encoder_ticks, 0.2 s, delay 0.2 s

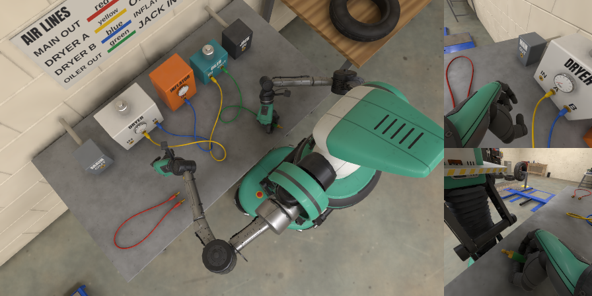R joints 35 29 -56 95 89 -95 -47, 265 -44 -3, -49 -19 -85, -35 94 0, 13, tips 18 27 106, 17 67 107, 6 43 74, -10 40 66, -22 39 59. L joints 68 91 -81 116 48 -55 133, 486 423 119, 51 -38 -77, -25 -92 29, 13, tips 17 -27 106, 17 -67 108, 6 -43 75, -10 -40 66, -21 -39 60. Torso joints 314. Base. Camera 124 448 1347, 17 -17 -97, -69 -72 1
2451,2375,1414,3131,3062,963,1517,13,18,27,106,17,67,107,6,43,74,-10,40,66,-22,39,59,2823,3080,1127,3365,2597,1424,3566,13,17,-27,106,17,-67,108,6,-43,75,-10,-40,66,-21,-39,60,314,0,0,2048

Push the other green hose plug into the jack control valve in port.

2448,2376,1413,3129,3060,965,1514,13,18,27,106,17,67,108,6,44,75,-10,40,66,-21,40,58,2824,3079,1127,3365,2597,1423,3566,13,17,-27,106,17,-67,108,6,-43,75,-10,-41,65,-21,-39,60,314,0,0,2048
